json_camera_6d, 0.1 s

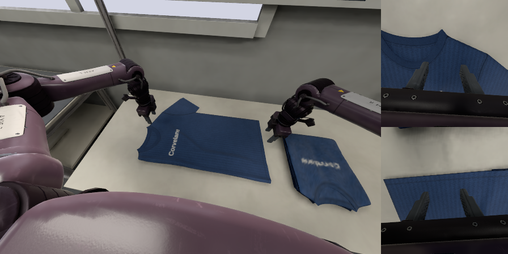R 399 40 645, 1 54 84, -18 83 -53, 56. L -217 -54 712, 1 54 84, 18 -83 53, 56. Base. Head 11 54. Camera 651, 0 -58 -81
{"right": {"position": [0.399, 0.040, 0.645], "rotation": [0.983, 0.146, -0.106, -0.181, 0.830, -0.528], "gripper": 0.056}, "left": {"position": [-0.217, -0.054, 0.712], "rotation": [-0.983, -0.146, 0.109, 0.182, -0.831, 0.526], "gripper": 0.056}, "base": [0.000, 0.000, 0.000], "head": [0.191, 0.942]}

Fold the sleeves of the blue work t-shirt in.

{"right": {"position": [0.404, 0.021, 0.671], "rotation": [0.983, 0.144, -0.110, -0.181, 0.815, -0.550], "gripper": 0.056}, "left": {"position": [-0.212, -0.074, 0.738], "rotation": [-0.983, -0.148, 0.106, 0.182, -0.815, 0.549], "gripper": 0.056}, "base": [0.000, 0.000, 0.000], "head": [0.191, 0.942]}
